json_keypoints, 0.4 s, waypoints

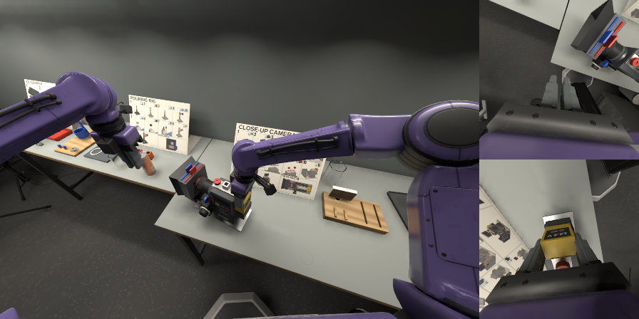R 434 -31 1040, 1 2 -100, -86 51 1, 55. L 478 299 1186, 0 0 -100, -18 -98 0, 12. Base. Camera 130 -4 1538, 70 -3 -71, -4 -100 0
{"right": {"points": [433.1, -33.4, 1159.5, 466.5, -49.8, 1039.4, 401.5, -11.4, 1039.8]}, "left": {"points": [477.9, 299.1, 1306.1, 475.4, 283.0, 1186.1, 481.1, 315.0, 1186.1]}, "base": [0.0, 0.0, 0.000]}

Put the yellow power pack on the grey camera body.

{"right": {"points": [434.7, -29.7, 1141.8, 462.9, -46.0, 1021.7, 406.5, -12.7, 1021.8]}, "left": {"points": [479.3, 300.2, 1305.4, 476.1, 283.8, 1185.5, 482.2, 315.7, 1185.3]}, "base": [-0.1, 0.0, 0.000]}
